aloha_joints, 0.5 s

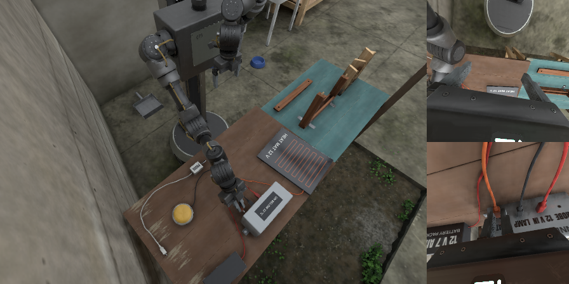R joints 41 -3 14 75 10 -82 -29, 741 -316 51, 56 6 -83, -10 99 0, 13. L joints 140 -7 -102 117 -48 36 -137, 312 -54 293, 0 0 -100, 0 100 0, 110. Torso joints 705. Base. Camera 853 -560 964, -40 33 -85, 62 79 1
[2.452, -0.126, -1.773, 2.041, -0.835, 0.621, -2.394, 1.00, 0.717, -0.053, 0.251, 1.317, 0.182, -1.435, -0.510, 0.12, 0.705, 0.000, 0.000, 0.000]

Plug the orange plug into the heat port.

[2.452, -0.126, -1.773, 2.041, -0.835, 0.622, -2.394, 1.00, 0.719, -0.054, 0.246, 1.315, 0.185, -1.435, -0.507, 0.00, 0.705, 0.000, 0.000, 0.000]
